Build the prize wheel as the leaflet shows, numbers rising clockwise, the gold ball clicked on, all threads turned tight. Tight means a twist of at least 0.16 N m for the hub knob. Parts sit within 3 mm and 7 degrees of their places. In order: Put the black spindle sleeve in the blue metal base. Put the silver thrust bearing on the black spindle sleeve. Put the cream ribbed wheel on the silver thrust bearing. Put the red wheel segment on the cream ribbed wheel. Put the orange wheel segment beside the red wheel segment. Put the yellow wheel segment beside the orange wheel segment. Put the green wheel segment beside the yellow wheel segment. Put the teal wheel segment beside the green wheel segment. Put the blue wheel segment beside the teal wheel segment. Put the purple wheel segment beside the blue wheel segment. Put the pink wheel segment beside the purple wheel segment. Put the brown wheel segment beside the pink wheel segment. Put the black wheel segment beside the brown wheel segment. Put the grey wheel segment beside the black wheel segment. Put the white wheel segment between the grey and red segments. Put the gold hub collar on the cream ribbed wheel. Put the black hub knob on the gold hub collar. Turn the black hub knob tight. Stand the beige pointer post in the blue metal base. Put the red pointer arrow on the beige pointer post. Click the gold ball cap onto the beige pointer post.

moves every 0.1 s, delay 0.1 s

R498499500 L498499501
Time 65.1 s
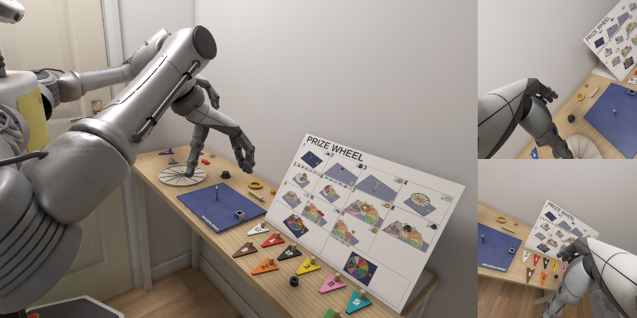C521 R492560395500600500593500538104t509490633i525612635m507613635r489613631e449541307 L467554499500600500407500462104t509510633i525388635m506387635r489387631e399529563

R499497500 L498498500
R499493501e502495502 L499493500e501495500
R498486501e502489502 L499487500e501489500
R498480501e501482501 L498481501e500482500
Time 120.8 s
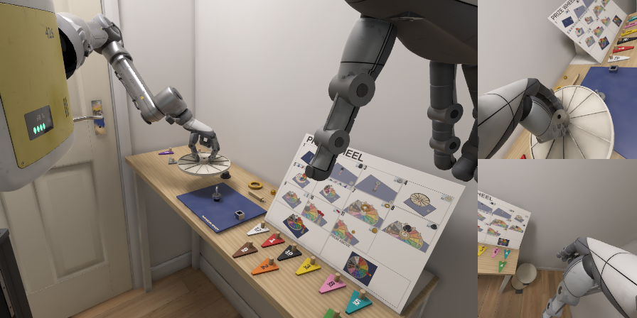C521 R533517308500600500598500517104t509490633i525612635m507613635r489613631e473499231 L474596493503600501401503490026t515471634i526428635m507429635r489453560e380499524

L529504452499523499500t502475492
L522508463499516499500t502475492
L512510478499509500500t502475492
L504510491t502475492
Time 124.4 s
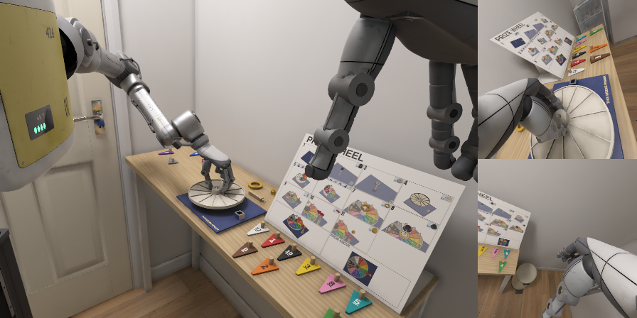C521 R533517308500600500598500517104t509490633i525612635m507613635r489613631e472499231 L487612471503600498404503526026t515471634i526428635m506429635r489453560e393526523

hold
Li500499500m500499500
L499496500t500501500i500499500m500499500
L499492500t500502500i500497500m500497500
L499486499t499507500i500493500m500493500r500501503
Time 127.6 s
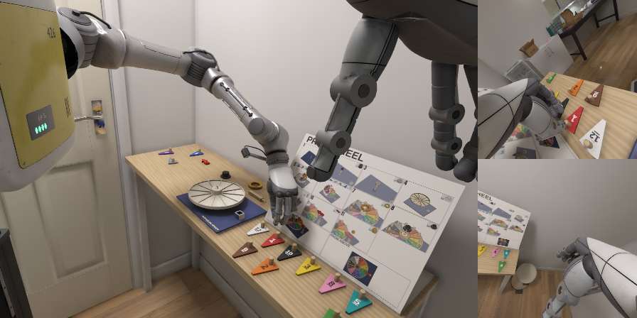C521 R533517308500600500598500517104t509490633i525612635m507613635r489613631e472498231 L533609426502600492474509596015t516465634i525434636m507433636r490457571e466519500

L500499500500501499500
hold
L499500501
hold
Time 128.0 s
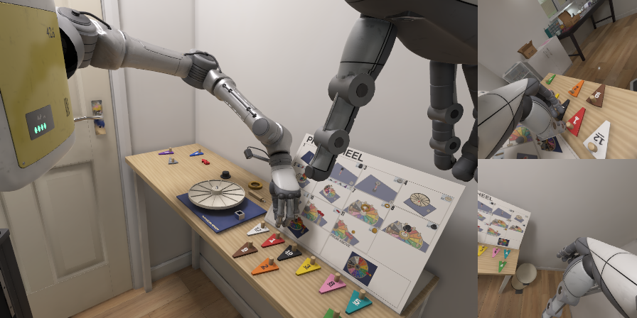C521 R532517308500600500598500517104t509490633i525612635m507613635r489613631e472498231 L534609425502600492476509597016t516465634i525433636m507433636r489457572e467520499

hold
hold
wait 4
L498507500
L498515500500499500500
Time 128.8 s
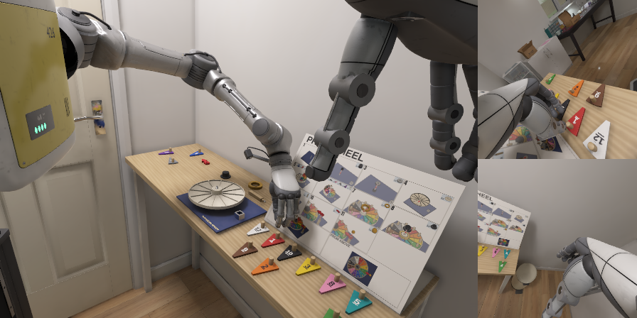C521 R533517308500600500598500517104t509490633i525612635m507613635r489613631e472498231 L534610425502600492476509597016t516465634i525433636m507433636r489457572e467520499

L498521500
L499521501t500499500i500502500m500502500
L499517501t501495500i500505500m500506500
L498511500i500505500
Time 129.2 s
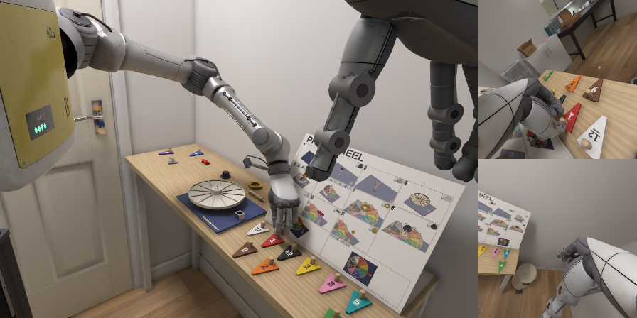C521 R533517308500600500598500517104t509490633i525612635m507613635r489613631e472498231 L534618425502600492475509597015t516465634i525434636m507434636r489457572e467527497

L499504500i500506500m500506500
Lt501496501i500506500m500506500
Lt500501500i500506500m500501499
Lt500498499i500502499m500502499
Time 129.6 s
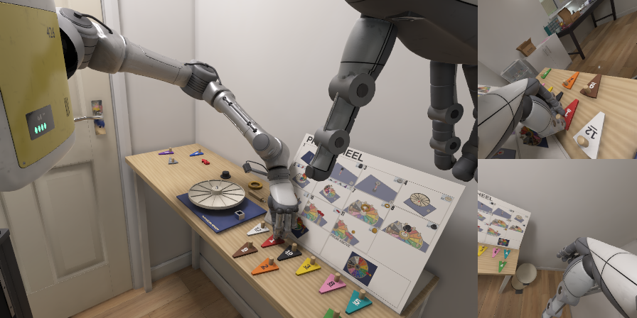C521 R533517308500600500598500517104t509490633i525612635m507613635r489613631e472498231 L534620425502600492475509597005t517461635i526440636m507440636r489457572e467528496

Lt501493497i499502498m500504498r500500498
Lt501488496i499502498m500505498r500500497
Lt501491497m500504498r500500497
L498495500t501492498r500500497
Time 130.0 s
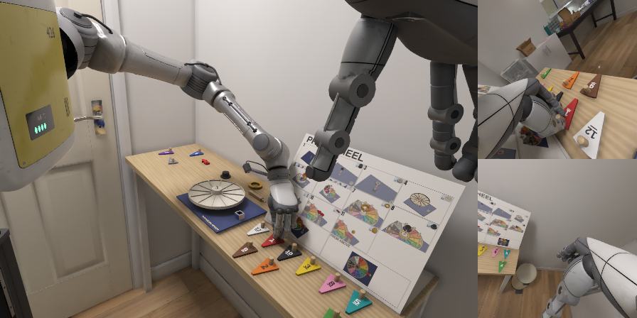C521 R533517308500600500598500517104t509490633i525612635m507613635r489613631e472498231 L534620425502600492475509597003t517460634i526441635m507441636r489457570e467528496

L498490500t500493498i499504499r500500497
L498480501t500493498r500500497e501486504
L497470503500500499500e499478508
L492457512501500498500t501492498r500499497e491469516
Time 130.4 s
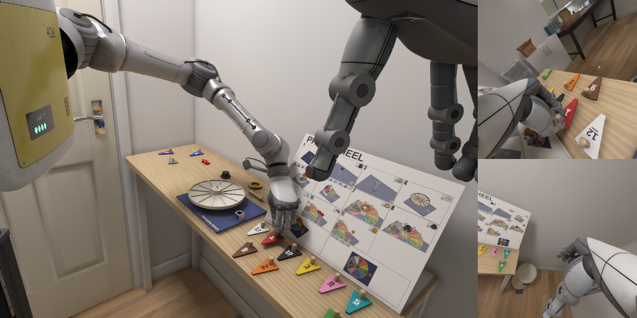C521 R533517308500600500598500517104t509490633i525612635m507613635r489613631e472498231 L533617425502600492475509597003t517460634i526441636m507441636r489456566e466524498

L486451524502500498500t501492497e480464523
L477461538502500497500t501490497i499505498m499505498r500499497e468471527
L470478549503500497500t501489497e460480527
L466491556503500497500t501490497r500499498e456487525
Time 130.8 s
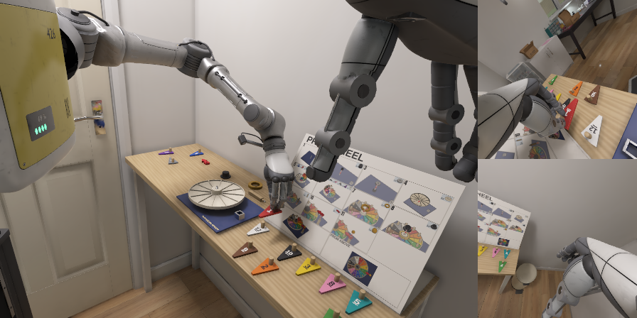C521 R533517308500600500598500517104t509490633i525612635m507613635r489613631e472498231 L529599435506600494475507597003t517460634i526441636m507441636r489455563e459510507

L466498558503500497500t501490497e455490522
L466500558503500497500t501490497r499499499e455490519
L466500557503500497500t501490497r499499499e458489515
L466501557503500497500t501490497e459490512
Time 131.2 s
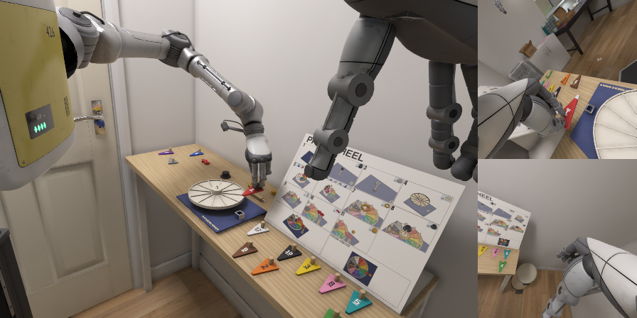C521 R532517308500600500598500517104t509490633i525612635m507613635r489613631e472499231 L515597462512599499476504597002t517459634i526441635m506441636r489454561e435503520

L467504555503500498500t500490497e464493510
L475509543502500499500t500490497e476499506
L483513529t500490497e489504502
L492515513t500492497
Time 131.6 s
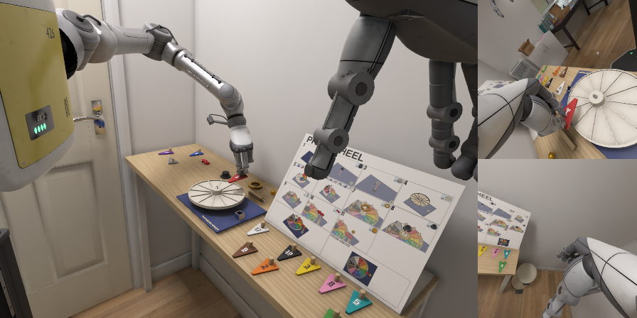C521 R532517308500600500598500517104t509490633i525612635m507613635r489613631e472498231 L505599482516599502476502597002t517459634i526441635m506441636r488454560e424501523

L497512504501500500500t500494498i499504499m500503499
L500508499t500494498
L499504499t500494498
Lt500493498i499504498m500504498
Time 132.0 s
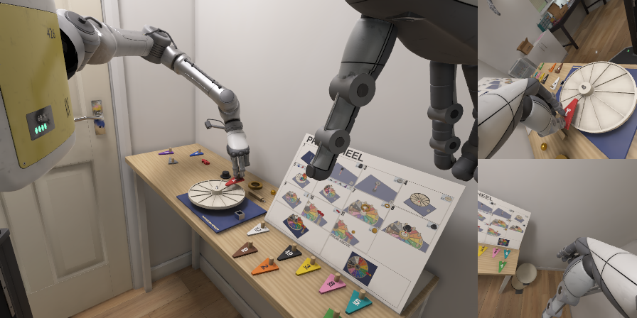C521 R533517308500600500598500517104t509490633i525612635m507613635r489613631e472499231 L504604485516599502476502597003t517460634i526441636m506441636r488454560e423504523

Lt500493498
Lt500493498
Lt500493498
Lt500493498
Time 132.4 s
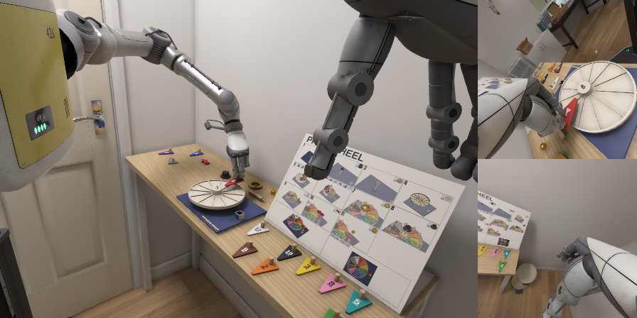C521 R532517308500600500598500517104t509490633i525612635m507613635r489613631e472499231 L504605485516599502476502597003t517460634i526441635m507441635r488454560e423504523

Lt500493498
Lt500493498m500503499
Lt500493498
Lt500493498
Lt500493498m500503498
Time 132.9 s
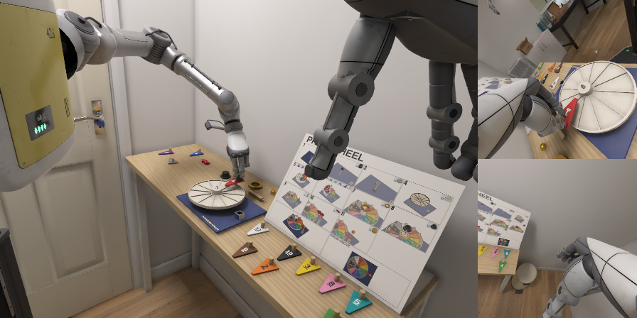C521 R532517308500600500598500517104t509490633i525612635m507613635r489613631e472499231 L504605485516599502476502597003t517460634i526441635m507441636r488454560e423504523

L499499499t500493498
L500499498t500493498
Lt500493498
Lt500493498
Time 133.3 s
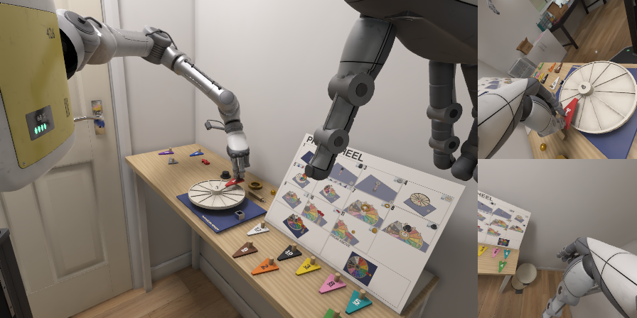C521 R532517308500600500598500517104t509490633i525612635m507613635r489613631e472499231 L504605485516599502476502597003t517460634i526441635m507441635r488454560e424504523

Lt500493498
Lt500493498
L498503500500501499500t500493498
L498508500501504498500t500493498
L498510500502504498500t500493498
L498508499t500493498
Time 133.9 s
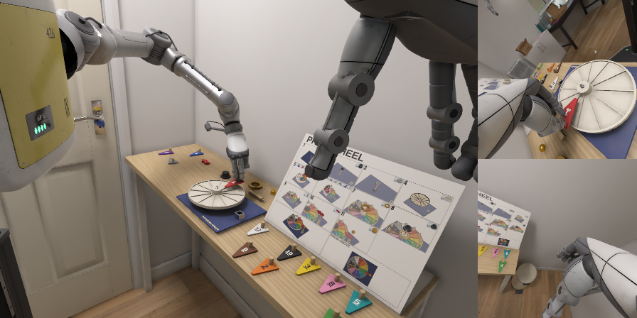C521 R532517308500600500598500517104t509490633i525612635m507613635r489613631e472499231 L504607485517599502478502598003t517460634i526441635m507441635r488454560e424505523

L496505498t500493498
L493502495t500493498
L492500494499500501500t500493498m500503499
L494500494498501502500t500493498
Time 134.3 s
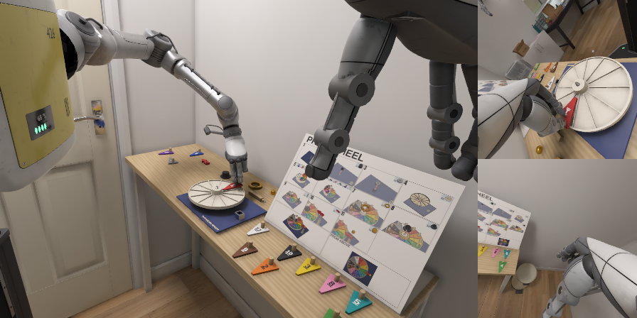C521 R533517308500600500598500517104t509490633i525612635m507613635r489613631e472499231 L502609484518598503480501598003t517460634i526441635m507441635r488454560e423506523

L498502498496500505500t500493498
L502505502493500508500t500493498
L503505503492500508500t500496499i499502500m500501500
L502503502t500499500i500499500m500499500
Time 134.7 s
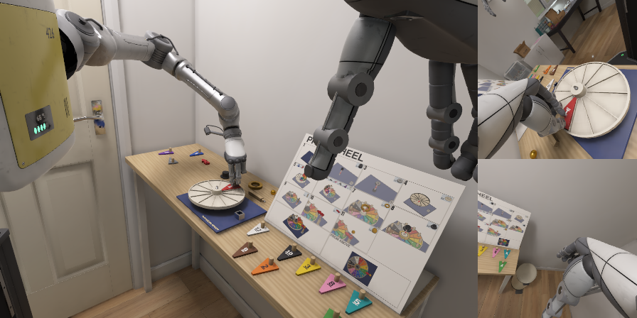C521 R532517308500600500598500517104t509490633i525612635m507613635r489613631e472499231 L501611483509599496480506598003t517460634i526441635m507441636r488454560e427511522

Lt500501500
hold
Lt500501500i500499500m500499500
Lt500501500m500498500
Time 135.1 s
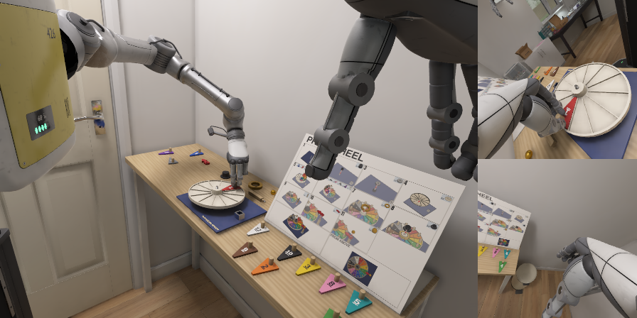C521 R532517308500600500598500517104t509490633i525612635m507613635r489613631e472499231 L502611484507600494480508598005t517461634i526440635m507439636r488454560e427511522

Lt499505500i500494500m500494500r500500501
Li500493500m500493500r500502505
Li500495500m500495500r501503507
Lm500499500r501503507
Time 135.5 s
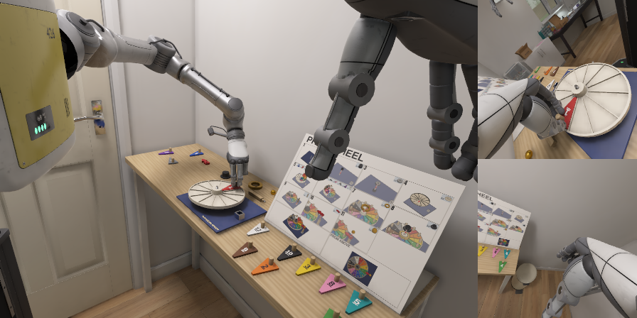C521 R533517308500600500598500517104t509490633i525612635m507613635r489613631e472499231 L502611484507600494480507598014t516465634i526435635m507434636r489454562e427511522

Lr500501506
L499497500r500500504
L499493500
L500487498
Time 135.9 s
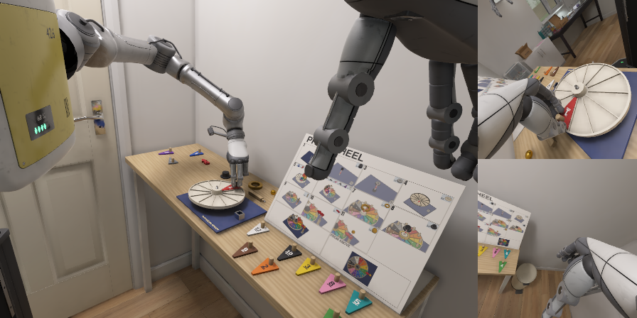C521 R532517308500600500598500517104t509490633i525612635m507613635r489613631e472499231 L502611484507600494480507598017t516466634i526433635m507433636r489457570e427511522

L500482496e503490500
L504481484500501501500t500499500e508489499
L511486467e515496497
L516493451499501501500e524504494
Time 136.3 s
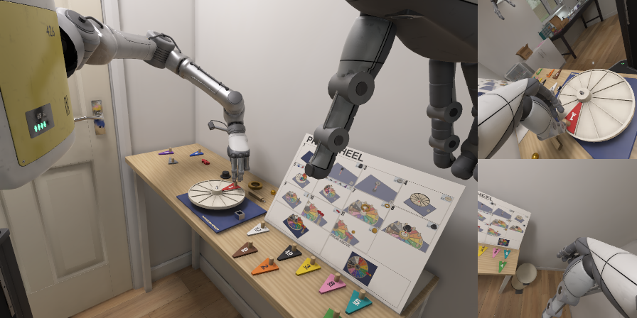C521 R532517308500600500598500517104t509490633i525612635m507613635r489613631e472498231 L502605481507600494480507598017t516466634i526433635m507433636r489457571e427507522

L520499443499502500500e531508491
L520503441499502500500e536510488
L520504440499502501500e540509485
L520504441
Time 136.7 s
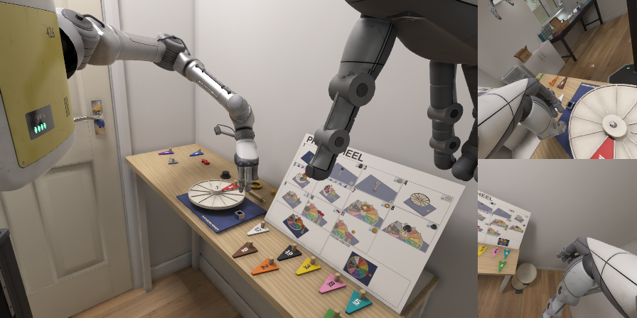C521 R533517308500600500598500517104t509490633i525612635m507613635r489613631e472498231 L510605456505600493482508598016t516465634i526433635m507433636r489457571e443510517

L520504440500502500500
L519504440499502500500
L519504440499502501500e542511473
L520504441e543510469
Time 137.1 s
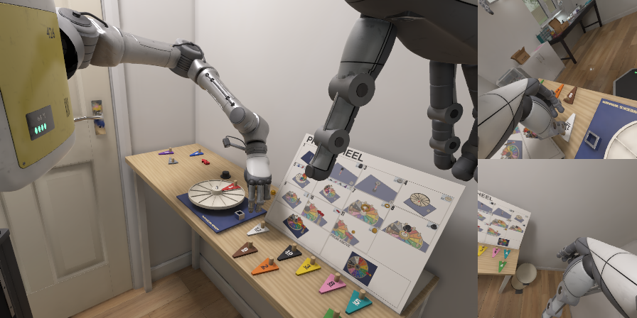C521 R533517308500600500598500517104t509490633i525612635m507613635r489613631e472498231 L517607430502600492485508598016t516465634i526433635m507433636r489457571e460514506

L520504442499501500500e542510466
L518504447499501500500
L514503455
L510501467500501499500
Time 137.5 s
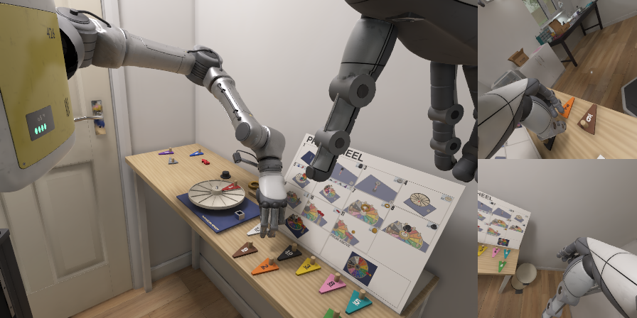C521 R533517308500600500598500517104t509490633i525612635m507613635r489613631e472498231 L525609407501600492487508599016t516465634i526433635m507433636r489457571e474518492

L505501481
L502500491
hold
hold
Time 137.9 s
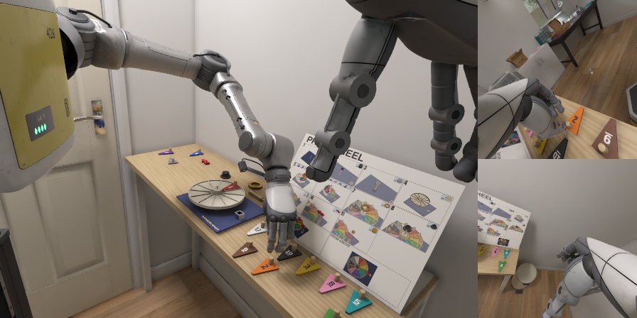C521 R533517308500600500598500517104t509490633i525612635m507613635r489613631e472498231 L527609399501600492487508599016t516465634i526433635m507433636r489457571e477519488

L499499501
hold
hold
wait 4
L498499501
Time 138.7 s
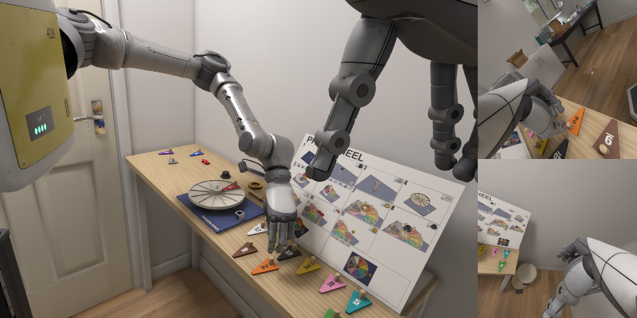C521 R533517308500600500598500517104t509490633i525612635m507613635r489613631e472499231 L527609399501600492487509599016t516465634i526433635m507433636r489457571e477519488

hold
L498499501
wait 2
L498507500
L498516500
L499522500e502515492
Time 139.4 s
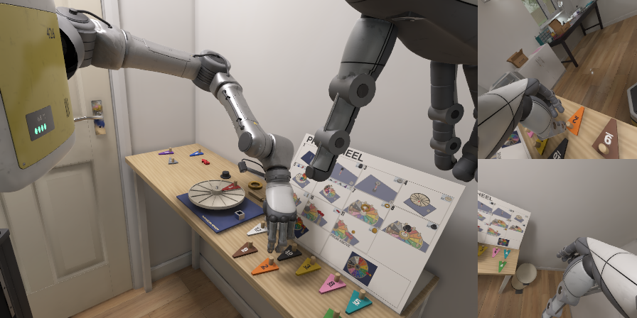C521 R533517308500600500598500517104t509490633i525612635m507613635r489613631e472498231 L527610399501600492487509599016t516465634i526433635m507433636r489457571e477520488

L499521501t500498500i500501500m500502500e502515492
L499516501500500500500t501495500i500505500m500506500e501512494
L498511501e500510496
Lt501495500i500505500m500506500e501504497
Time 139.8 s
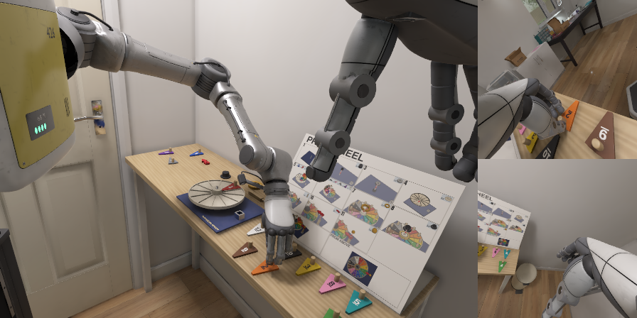C521 R533517308500600500598500517104t509490633i525612635m507613635r489613631e472498231 L527619399501600491487509599013t516464634i526434635m507435636r489457571e477526486

L498501500t501496500i500505500m500506500
Lt500501500i500505500m500501499
Lt500498499i499501499m500502498
Lt501493498i499501499m500503498r500500499
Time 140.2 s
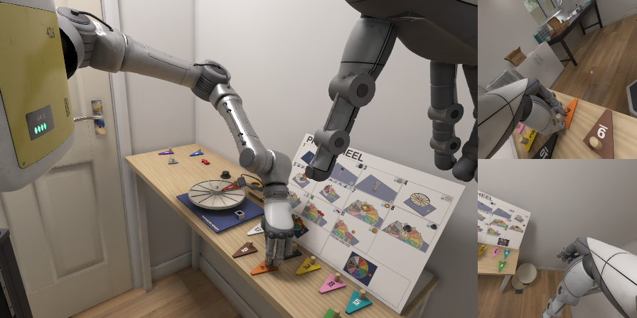C521 R533517308500600500598500517104t509490633i525612635m507613635r489613631e472498231 L527620399501600491487509599004t517461635i526440636m507441636r489457571e477526485

Lt501488496i499502498m500505498r500500497
L499498500t501491497i499503499m500504499
L499495500t501492498i499504499r500500497
L499490501t500493498r500500497
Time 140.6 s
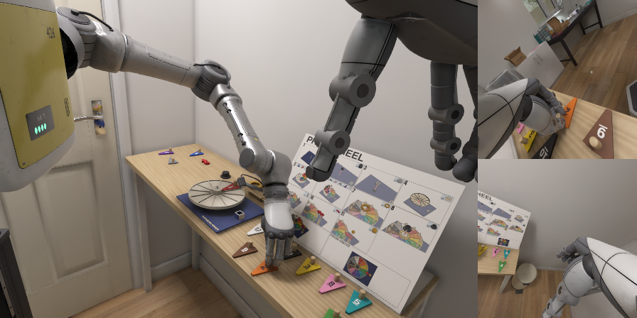C521 R533517308500600500598500517104t509490633i525612635m507613635r489613631e472498231 L527620399501600492487509599003t517459634i526439635m507441636r489457568e477526485

L498481502500501500500t500493498r500500497
L497471504500502499500
L495459513500504499500t500493498r500499497
L492453525501507498500e487470522
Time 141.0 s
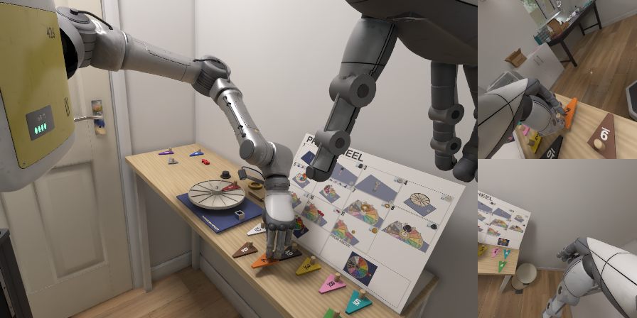C521 R533517308500600500598500517104t509490633i525612635m507613635r489613631e472498231 L527613400501600492489509599003t517459634i526439636m507441636r489457565e477522488

L486462541501509498500t500492497m499505498r500499497e479474527
L483477553501510498500t501490497i499505498r500499498
L481491561501510498500t501489497r500499498
L480497563502511497500t500489497i499506498r500499499
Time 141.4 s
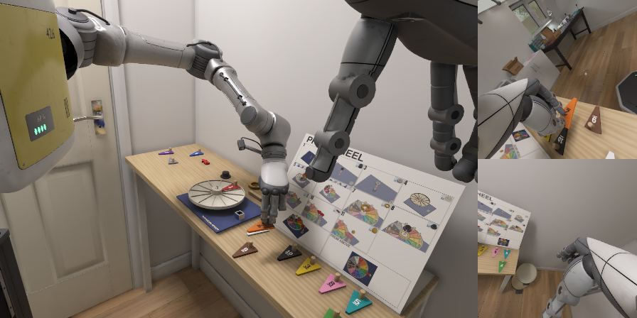C521 R532517308500600500598500517104t509490633i525612635m507613635r489613631e472499231 L523599415505600493500507600002t517459634i526439635m507441635r489455562e468512499

L480500563502512497500t500490497r500498499e469498521
L480501563501512497500t500491497m500504498e471496518
L480501563501511497500t500491497e472496516
L481501563501510497500t500491496
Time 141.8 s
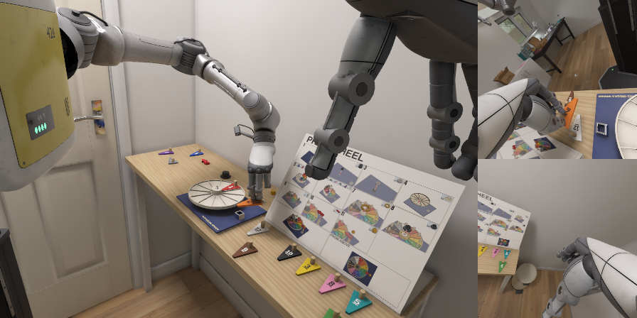C521 R533517308500600500598500517104t509490633i525612635m507613635r489613631e472498231 L516598444509599493519505598001t517458634i527439636m506442635r489453560e451510513

L481502563501510498500t500491496i498507497
L481505560501508498500t500491496
L485510547501506499500t500491497e487501505
L490513531t500491497i498506498m500503499
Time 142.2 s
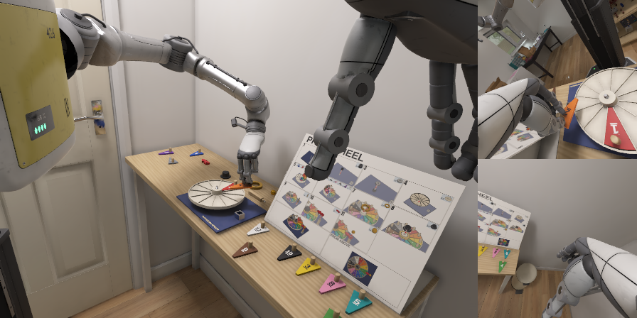C521 R532517308500600500598500517104t509490633i525612635m507613635r489613631e472499231 L511599466512599492530504595001t517458633i526439635m506443635r489453560e442509517

L495514514500502500500t500490497
L498512504t499494499i498505499m500501500
L499508500t499494498
L499504500t499494498r500501500
